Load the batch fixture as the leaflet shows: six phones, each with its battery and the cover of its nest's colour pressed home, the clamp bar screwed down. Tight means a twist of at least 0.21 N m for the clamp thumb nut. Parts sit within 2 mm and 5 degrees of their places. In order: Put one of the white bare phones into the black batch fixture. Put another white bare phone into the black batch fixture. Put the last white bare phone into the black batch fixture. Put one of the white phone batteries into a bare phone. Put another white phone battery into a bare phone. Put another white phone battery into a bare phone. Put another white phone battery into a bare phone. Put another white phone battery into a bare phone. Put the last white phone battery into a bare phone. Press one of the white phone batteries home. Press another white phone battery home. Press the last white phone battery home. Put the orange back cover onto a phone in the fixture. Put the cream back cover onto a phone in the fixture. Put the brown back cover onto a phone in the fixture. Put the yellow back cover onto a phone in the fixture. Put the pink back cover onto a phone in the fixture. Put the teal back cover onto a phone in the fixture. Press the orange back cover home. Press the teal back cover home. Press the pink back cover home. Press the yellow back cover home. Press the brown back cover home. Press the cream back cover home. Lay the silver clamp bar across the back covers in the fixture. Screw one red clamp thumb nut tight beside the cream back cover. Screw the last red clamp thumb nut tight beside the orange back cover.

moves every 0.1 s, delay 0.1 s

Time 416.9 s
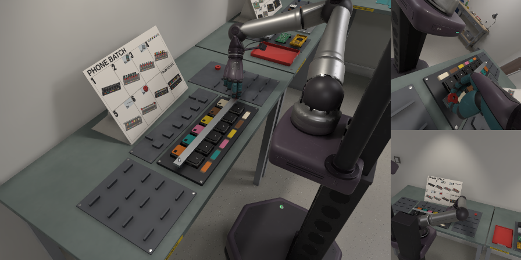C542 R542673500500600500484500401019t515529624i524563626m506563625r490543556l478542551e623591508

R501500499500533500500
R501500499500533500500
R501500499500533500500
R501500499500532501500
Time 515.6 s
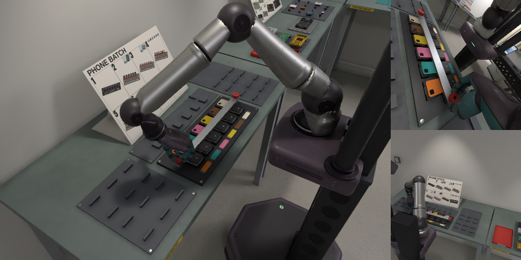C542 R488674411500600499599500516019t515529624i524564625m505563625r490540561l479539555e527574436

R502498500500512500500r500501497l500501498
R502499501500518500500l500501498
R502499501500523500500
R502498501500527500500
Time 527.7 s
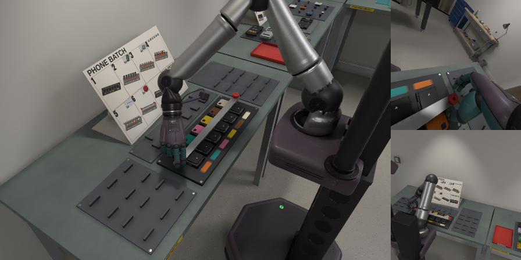C542 R488673411499600500518500402050t515514625i524579625m506580625r490540566l478539559e543564462

R501499500500455500500
R501498500500454500500
R501499500500454499500
R501499500500455499500
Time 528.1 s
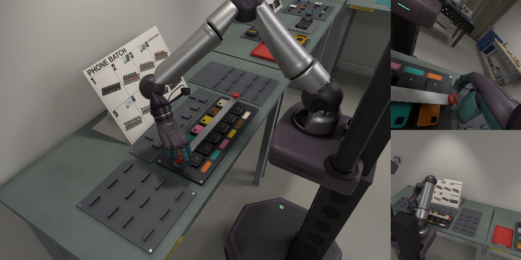C542 R488673411499600499564500423050t515514625i524579625m506580625r490540566l478539559e535571460

R501499500500455500500e480515477
R501500500501455500500
R501500500501457500500t500505500i500495500m500495500
R501501500501462500500
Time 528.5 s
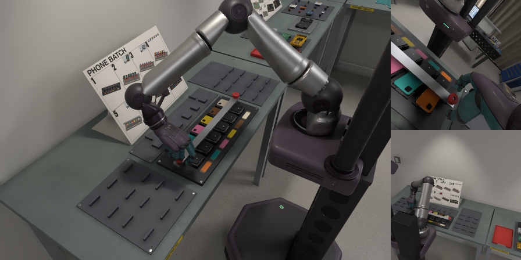C542 R488673411500600499594500466050t515514625i524579625m506580625r490540566l478539559e528577454

R501501500500469500500t500505500i500495500m500495500
R502501500500476500500t500504500i500499500m500499500
R502501500500484500500t501511498i500495499m500495499r500501498l501500499
R502500500501491500500t500503499i500498500m500498500r500501500l501500500
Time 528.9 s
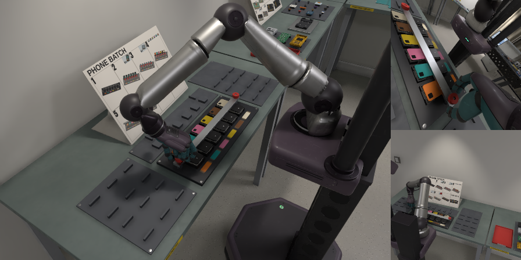C542 R488673411500600499600500504039t515520625i524574625m506574625r490540566l478539559e525579448

Rt500498500i500500501m500500501r500500501
Rt499495501i500502501m500502501l500500501
Rt500497501i500501500
hold
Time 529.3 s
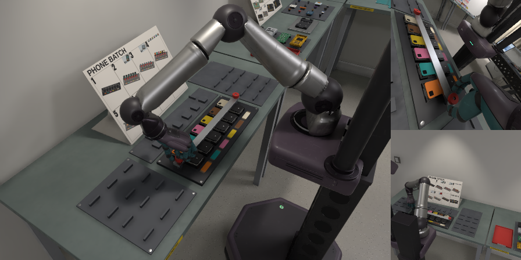C542 R489673411501600500599499512038t515520625i524573625m506574626r490540566l479539560e525579447

hold
Rt500506500i500495500m500494500
hold
Rt500506500i500495500m500494500
Rt500505500i500495500m500494500
Rt500500499i500495500m500494500
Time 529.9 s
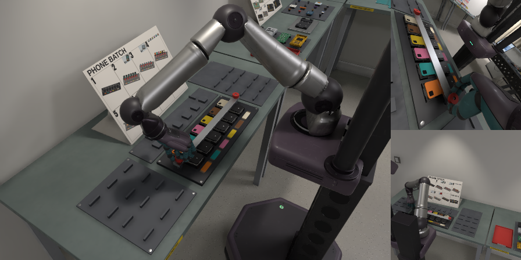C542 R488673411501600500599499512026t515526625i524568625m506567626r490540566l479539560e525579447

Rt500499500i500495500m500494500
Ri500495500m500499499
Rt500506499i500498499m500497498r500500499
Rt501519495i499493497m500492496r500500497l500500498
Rt502524492i498491496m500489495l501500497
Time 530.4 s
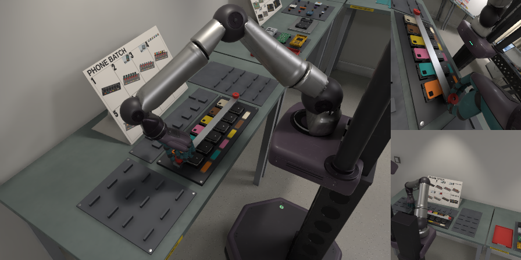C542 R489673411501600500599499512022t515526625i524563625m506563625r490540566l479539560e525579447

Rt502522493i498490497r500500497
Ri498489497m499488496r500500497l501501497
Rr500500497
Rr500500497l500500498
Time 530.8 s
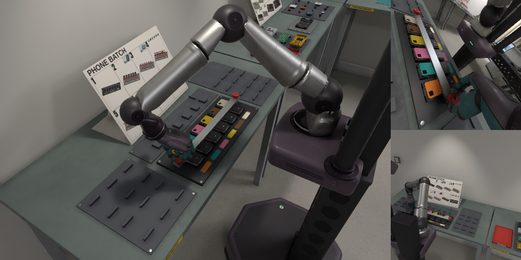C542 R489673411501600500599499512019t515528624i524563625m506562625r490540562l479540556e525579447

Rr500500497l500500498
hold
Rr500501497l500501498
R502499500499504500500
R502499500499508500500
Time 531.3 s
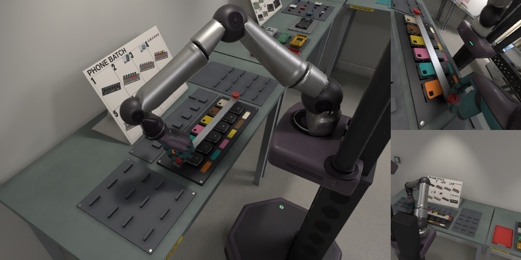C542 R489673411501600500599499512019t515528624i524562625m505562626r490540558l479540553e525579447

R502499500500514500500r500501499l500501499
R502499500500519501500
R502499500500525501500
R502499500500529500500t501522493m500490496r499501499
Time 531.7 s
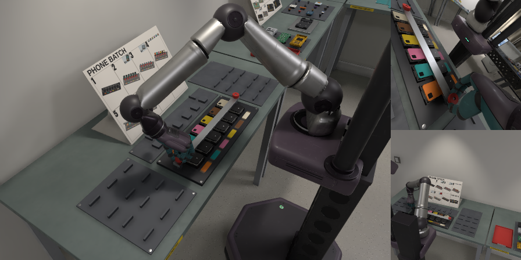C542 R489673411501600500600499499019t515528624i524562625m505561625r490542557l478542551e525579449

R501499500500532500500t501524492m500490495
R501500500500532500500t502524492r500501499
R501500501500532500500t502522493i498491497m500490496
R501500501500532500500
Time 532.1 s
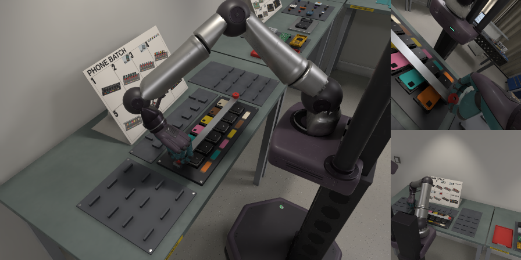C542 R489673411500600500594500466019t514528624i524562625m506562625r490542556l478542551e528577453

R501499501499533500500t503524492i498490496m500489495
R501499501499533501500
R501500501500533501500t503522493i499491497m500489496
R501499501500532501500t504523492i499490497m500489495
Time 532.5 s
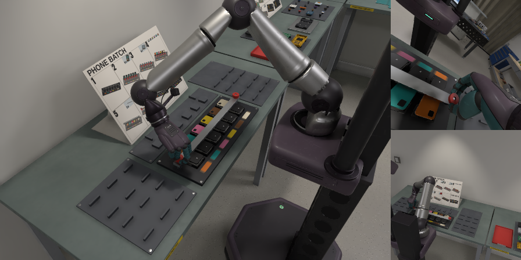C542 R488673411500600499575499434019t514528624i523562625m506562625r490543556l478542551e532574458

R500499501500532500500t504526490i498488496m499487494
R500499500500532500500t505529489i497487495m499485493
R501499500500532500500t505530488i497486495
R501499500500532501500t504522492i498489496m500488495l500500499e519483502
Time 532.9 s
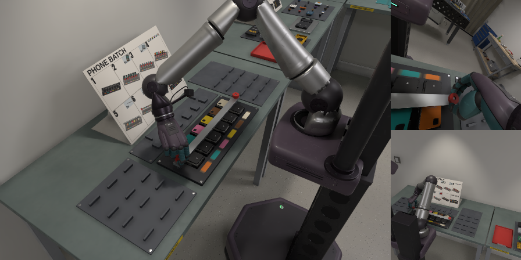C542 R488674411500600500546500411019t514528624i524562625m506562625r490543556l478542551e537570462

R501499500500533501500t503521493i499490497m500489496
R502499501500533501500
R502499501500533500500i498490497
R502499501500532500500
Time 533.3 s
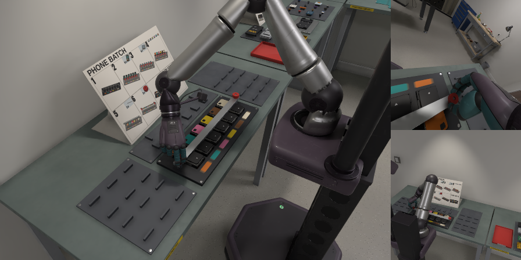C542 R488673411499600500511500401019t515528624i524562625m506562626r490543555l478542550e544564462

R502499501500532500500t503524492i497488496m499487494
R502499501500532500500t504527490i498487495m499486493
R502499501500532501500t504530489i498485495m499485493
R502499501500532501500
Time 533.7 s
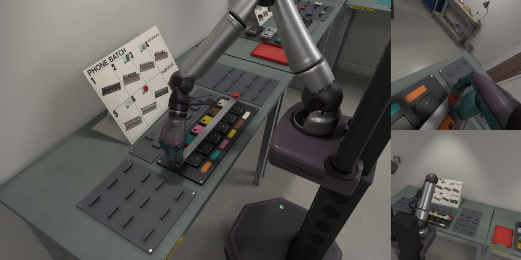C542 R488673411500600500474500403019t515528624i524562625m506562626r490543555l478542550e550559462

R502499500500532501500
R502499500500532500500
R502499500500532500500
R502499500500532500500
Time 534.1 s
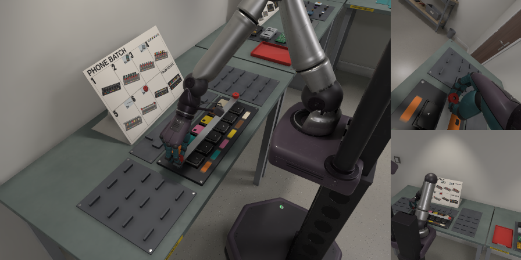C542 R488674411499600500441500419018t515529624i525562625m506562626r490543555l478542550e555556460

R502499500500532500500
R502499500500532500500t505526490i496487495m500486494
R502499500501532500500t505529488i496485494m500485493
R502500500501532500500e502493476
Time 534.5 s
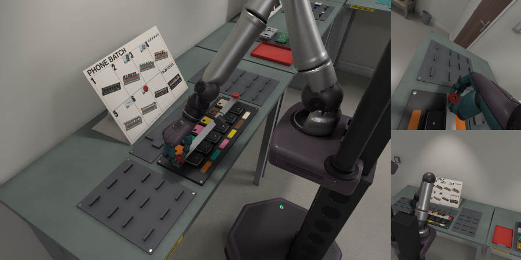C542 R488674412500600500416500446018t515529624i524562625m506562626r490543555l478542550e557553456

R502500500501532500500
R503500500500532500500
R503500500500532500500
R502500499500532500500
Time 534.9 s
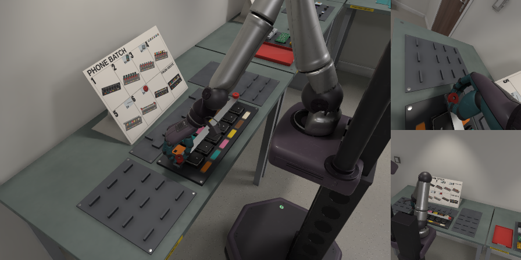C542 R488674412500600500402500479018t516529624i524563625m507562626r490543555l478542550e558550449

R502500499501532500500
R502500499501532500500
R502500499500532500500
R501500499500532500500
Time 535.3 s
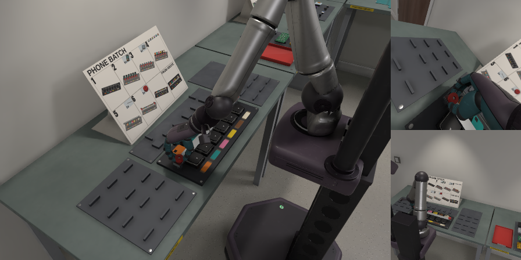C542 R488674412500600501401499516018t516529624i524563625m507562626r490543555l478542550e556550443

R501500499500532500500
R502500499500532499500
R502500499500532499500
R501499499500532500500
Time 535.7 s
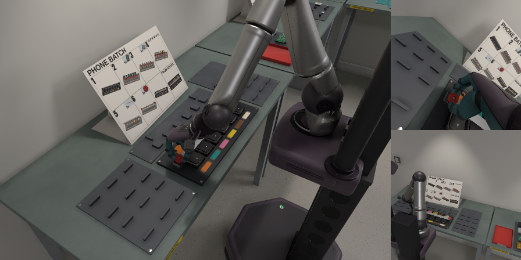C542 R488674412500600501414499551018t516529624i524563625m507562625r490543555l478542550e552552439

R501499499500532500500
R501499499500532500500
R501500499500533500500
R501500499500533500500
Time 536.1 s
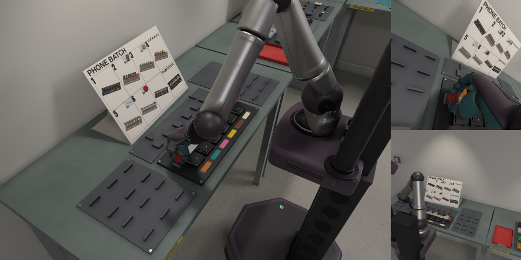C542 R489674412500600501438500578018t516529624i524563625m507562625r490543555l478542550e547556435

R501500499500532500500
R501500499500532500500
R501500500500532500500
R501500500500532500500
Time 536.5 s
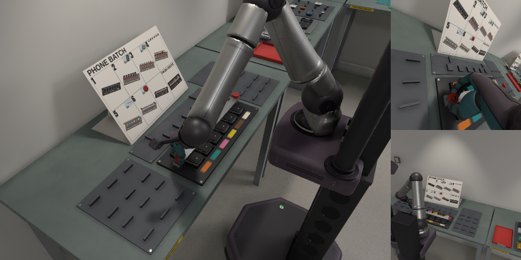C542 R489674411500600501470499595018t516529624i524563625m507562625r490543555l478542550e541560432

R500500500499532500500
R500500500499532500500
R500500500499532500500
R500500500500532500500t503529489
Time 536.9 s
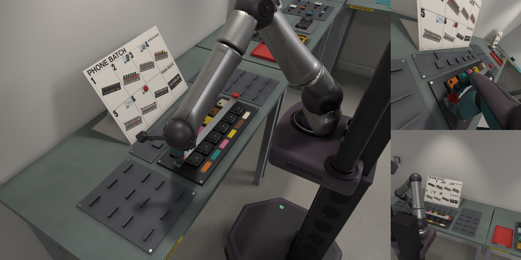C542 R489674411501600500507500600018t516529624i524563625m507562625r490543555l478542550e536564430

R500500500500533500500
R500501501500533500500
R500500501500533500500e489511499
R500500501500532500500
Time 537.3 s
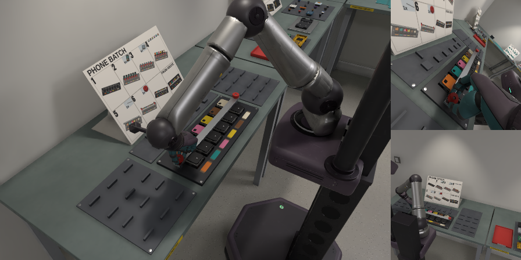C542 R489674411501600500542499591018t516529624i524563625m507562625r490543555l478542550e532568430

R500500501500529500500
R500500501500526501500
R501499501499521501500
R501499501499516501500
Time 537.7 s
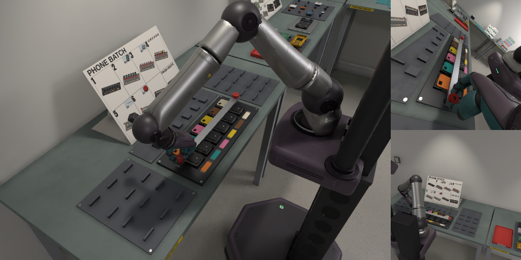C542 R489674411501600500570499571018t515529624i524562625m507562625r490543555l478542550e529571430

R501499501499510500500
R501499501500505500500t502522493i498489496m499488495
Rt502520494m499489496
Ri499490497
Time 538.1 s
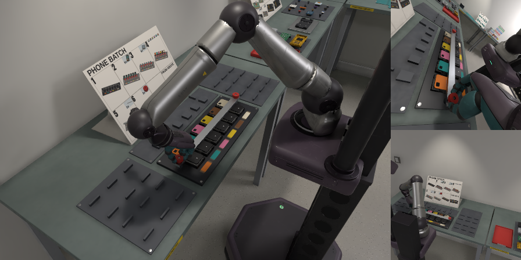C542 R489674411501600499580500560019t515528624i524562625m507562626r490543555l478542550e528572432

Rt503521493
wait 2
Rt501511498i499495499m500494498
Rt499500500i499500500m500499500
Rt500498500i500502500m500502500
Rt500496500i500504500m500504500
Rt501491500i500511500m500513499r500499502l500499501
Rt501486500i500515500m500516499r500498506l500499503
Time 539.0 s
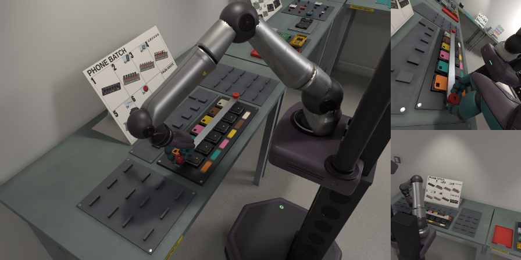C542 R488674411501600500580500560024t514525624i525565625m506565626r490543555l478542550e528572432

Rt500491500i499511500r500499504l501498506
Rm500505500r500499503l501499504
Rr500499505
Rl500500502
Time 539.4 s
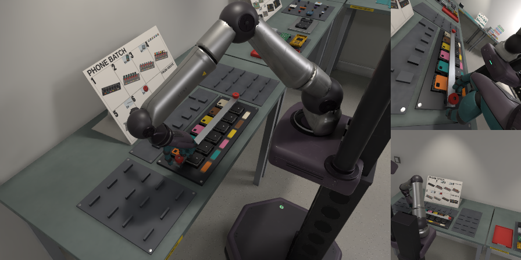C542 R488674411501600500580500560050t515514624i524579625m506580625r490541560l478540555e528572432

Rr500500504
hold
Rl500500502
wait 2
R501498500500495500500l501500501
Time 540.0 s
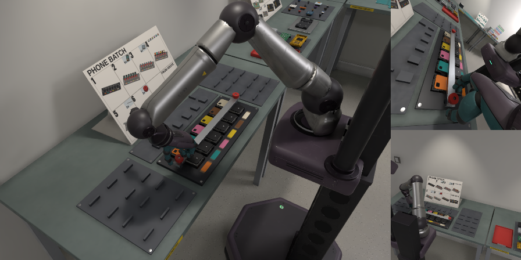C542 R488674411501600500580500560050t515514624i524579625m506580625r490540566l478539559e528572432

R501498500500489500500
R501497500500481500500
R501497500500475501500
R501497500500467501500
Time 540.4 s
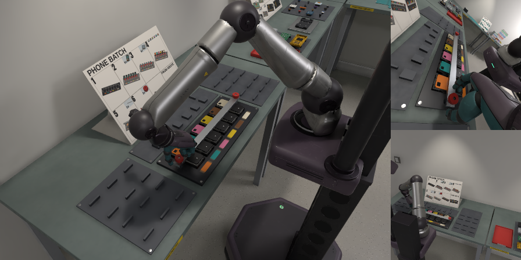C542 R488673411501600500574499567050t515514624i524579625m506580625r490540566l479539559e529571431

R501497500500461500500
R501498500500456500500
R501498500500455500500e517483497
R502499500500454500500
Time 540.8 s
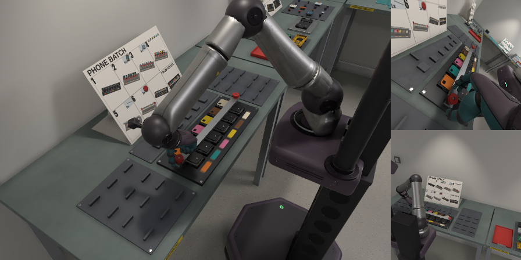C542 R488673411501600500541500591050t515514624i524579625m506580625r490540566l479539559e532568430

R502499500500454500500
R502499500500454501500
R501499500500454501500
R502499501500454501500
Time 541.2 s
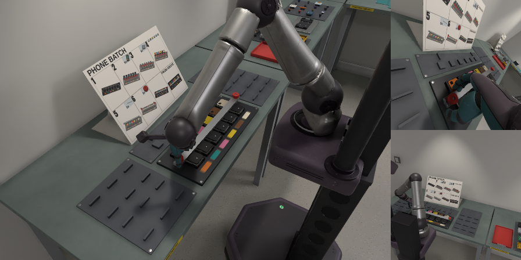C542 R488673411501600500490500599050t515514624i524579625m506580625r490540566l479539559e539561431

R502499500500454500500
R502499501500455500500
R502500500500455500500
R502500500500455501500
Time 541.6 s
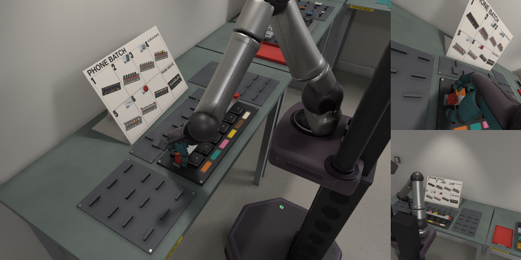C542 R488673411501600500441500581050t515514624i524579625m506580625r490540566l479539559e546556435

R502500500500454501500
R502499501500454501500
R502498501500454500500
R501498501500454500500
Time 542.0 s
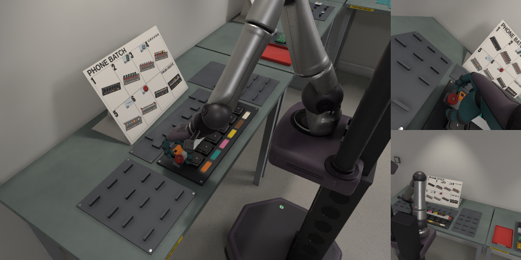C542 R488673411500600501409500541050t515514624i524579625m506580625r490540566l479539559e553551440

R501498501499455500500
R502499501499455500500
R502500501499455500500
R502500501499454500500
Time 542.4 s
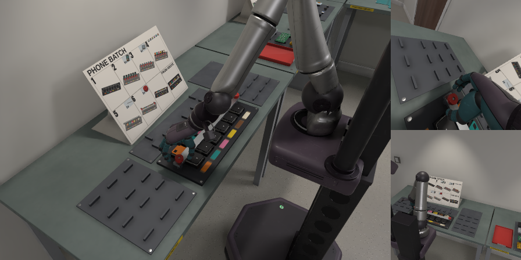C542 R488673411500600501401500490050t515514624i524579625m506580625r490540566l479539559e558550446

R501499501499454500500
R501499502499454500500
R501499501499455500500e489512520
R501499501499455500500
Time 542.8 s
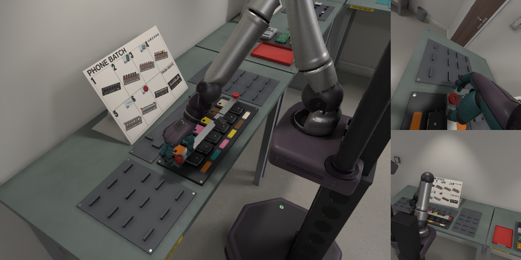C542 R489673411500600501419500441050t515514624i524579625m506580625r490540566l479539559e558552455

R500499501500455500500
R501499501500454500500
R501500501500454500500
R502500501499454500500
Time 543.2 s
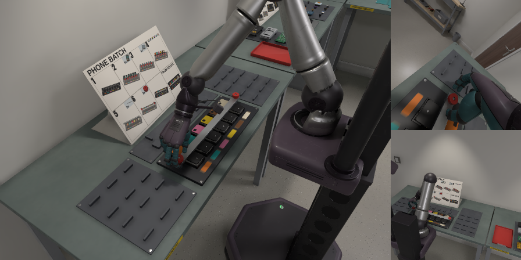C542 R488673411499600501459500409050t515514624i524579625m506580625r490540566l479539559e553556460

R501500500499455500500
R501499500500455500500e472522499
R501499500500455500500
R501499500500454499500
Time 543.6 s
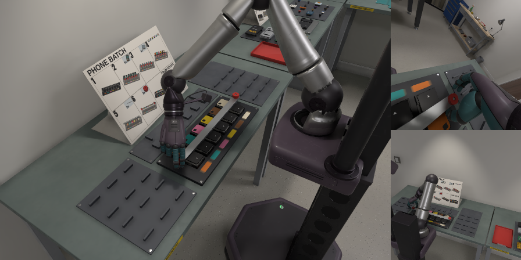C542 R488673411499600499510500401050t515514624i524579625m506580625r490540566l479539559e544563462

R501500500500454499500
R501500500500454499500
R501500500501455500500
R501499500501455500500
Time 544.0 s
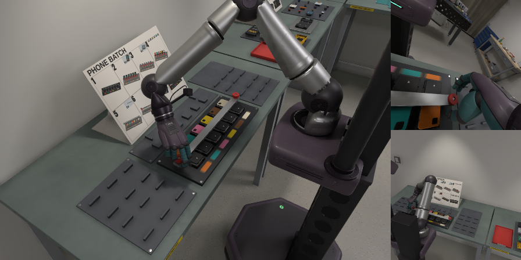C542 R488673411500600499559499419050t515514624i524579625m506580625r490540566l479539559e535571460

R501499500500455500500
R502500500500454500500
R502500500500455500500t500505500i500495500m500495500e484511476
R501501500501459500500
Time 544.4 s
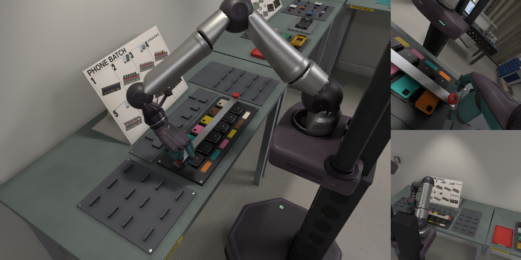C542 R488673411500600499591500459050t515514624i524579625m506580625r490540566l479539559e529576455

R501501500501465500500t500505500m500495500
R501501500501472500500m500498500
R501500500500479500500t501510498i500495499m500495498r500500498l500500498
Rt500502500i500498500m500498500r499500500l500499500
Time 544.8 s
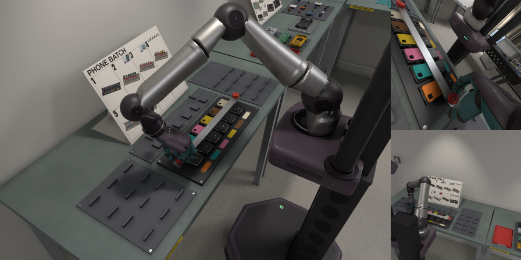C542 R488674411500600499600500501040t515519624i524574625m506574625r490540566l479539559e525578448

R501499500500494500500t500499500i500501500m500501500r500500501
Rm500502501l500500501
Ri500501500
hold
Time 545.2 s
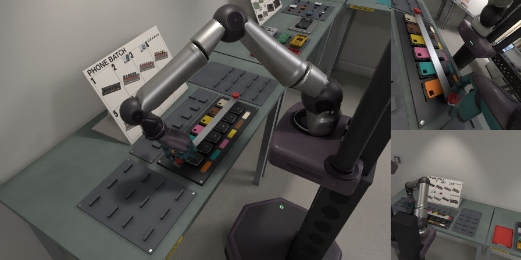C542 R488674411501600499599500512037t515521624i524573625m506573625r490540566l479539559e525579447

hold
Rt500504500i500496500m500495500
hold
Rt500504500i500496500m500495500
Rt500503500i500496500m500495500
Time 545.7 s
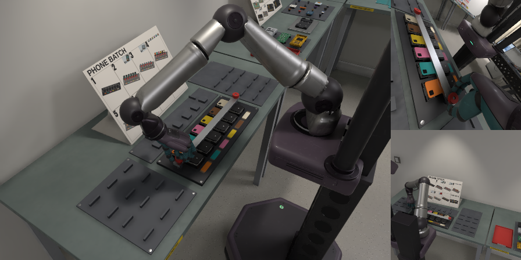C542 R488674411500600499599500512030t515524624i524570625m506569625r490540566l479539560e525579447

Rt500503500i500496500m500495500
Rt500503500i500496500m500495500
Rt500503500i500496500m500495500
Rt500499500i500498500m500500499
Rt501510498i499495499m500495498r500500499l500500499
Rt502522493i498490497m499489495r500500497l500500497
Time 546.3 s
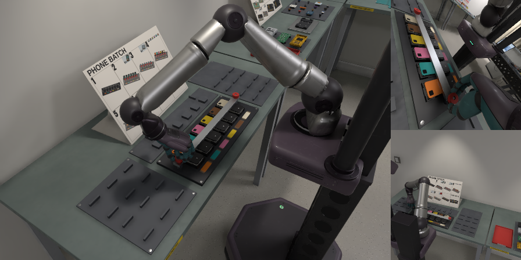C542 R488674411501600499599500512023t515526624i524565626m506564625r490540566l479539559e525579447

Rt503530489i498486495m499485494
Rt502524492i499488496m500488495r500500497l501500497
Rt502525492i498487496m500487495r500500497
Rt502525491l501501498
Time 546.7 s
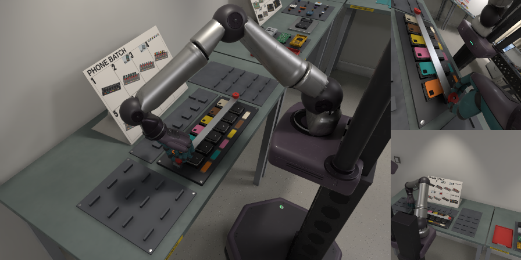C542 R488674411501600499599500512019t515529624i524564625m506562625r491540563l479539556e525579447

R502499501500501500500r499500497l500500498
R502499501500504500500
R502499501500508500500r500501497l500500498
R502500501500514500500
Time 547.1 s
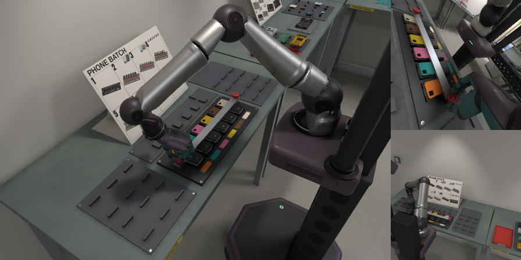C542 R488674411501600499600499510019t515529624i523563625m506562625r490540559l479539554e525579447

R502500501500519500500
R502500501500525500500r500501498l500501499
R502499501500529500500t504528489i498486495m499486493
R502499500500532500500t504530488m499485493r499501499l500501499
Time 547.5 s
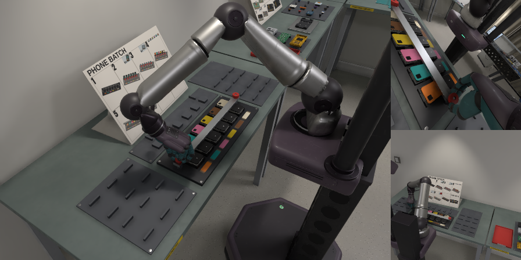C542 R488674411500600499599499488019t514529624i523563625m506562625r490541557l479540552e525578449

R502499500500532500500r499501499l500501499
R502499500500532500500
R502499500500532500500
R502500500500533501500
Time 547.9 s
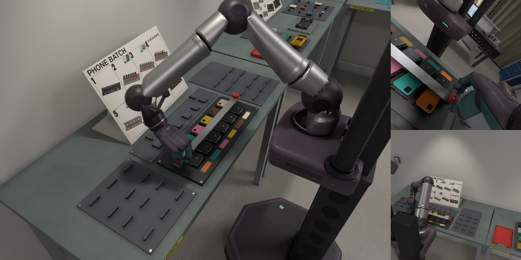C542 R488674411500600500589500454019t514529624i523563625m505562625r490542556l478542551e528576454

R502500500500533501500
R502500501499533500500
R502500501499533500500
R502500501499533500500
